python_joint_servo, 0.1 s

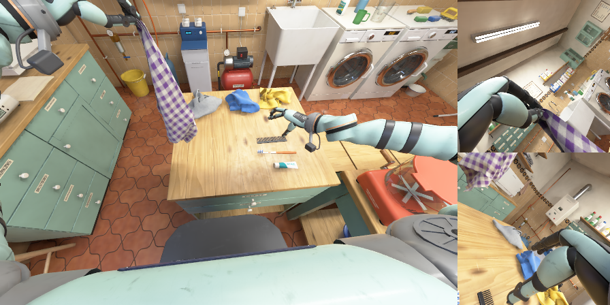R joints 43 85 -63 121 18 -13 70, 466 -232 995, 35 28 -89, 72 53 45, 73, tips 13 -4 105, 18 80 107, 3 84 106. L joints 49 59 -6 126 83 -58 38, 470 135 1317, 54 -54 -64, -46 45 -77, 0, tips 14 -41 102, 16 -48 106, 4 -37 101. Torso joints 311. Base. Head -6 54. Camera 95 -8 1426, 53 -6 -85, -10 -100 1
right.servo_j([0.757, 1.484, -1.097, 2.112, 0.322, -0.231, 1.223])
right.gripper.move(0.073)
right.move_thumb(0.013, -0.004, 0.105)
right.move_index(0.018, 0.080, 0.107)
right.move_middle(0.003, 0.084, 0.106)
left.servo_j([0.861, 1.032, -0.108, 2.192, 1.454, -1.010, 0.658])
left.gripper.move(0.000)
left.move_thumb(0.014, -0.041, 0.102)
left.move_index(0.016, -0.048, 0.106)
left.move_middle(0.004, -0.037, 0.101)
torso.move(0.311)
base.move(0.000, 0.000, 0.000)
head.move(-0.100, 0.949)

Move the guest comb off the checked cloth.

right.servo_j([0.749, 1.525, -1.093, 2.118, 0.279, -0.092, 1.170])
right.move_thumb(0.013, -0.002, 0.105)
right.move_index(0.018, 0.082, 0.106)
right.move_middle(0.003, 0.080, 0.106)
left.servo_j([0.943, 0.995, -0.177, 2.209, 1.376, -1.053, 0.768])
left.move_thumb(0.016, -0.057, 0.094)
left.move_index(0.017, -0.028, 0.097)
left.move_middle(0.004, -0.036, 0.101)
